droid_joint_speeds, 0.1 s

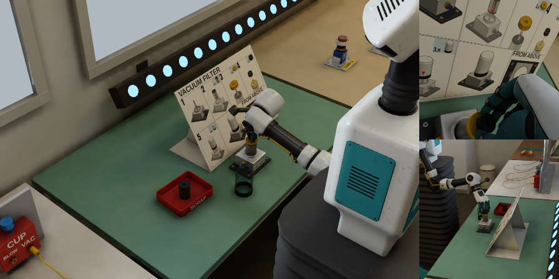R joints 15 4 90 -20 -76 41, 509 -318 129, 0 1 -100, 76 -66 0, 19, tips 15 31 124, 21 65 126, 4 64 125, -13 58 122, -28 60 109. Torso joints 453. Base. Camera -227 793 1161, 50 -60 -62, -77 -64 0

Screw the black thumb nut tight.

[0.58, -0.25, -0.97, -0.84, -0.89, 2.12, 0.96, 0.000, 0.000, 0.000, 0.000, 0.000, 0.000, 0.000, 0.000, 0.000, 0.000, 0.000, 0.000, 0.000, 0.000, 0.000, 0.000, 0.000, 0.000, 0.00]
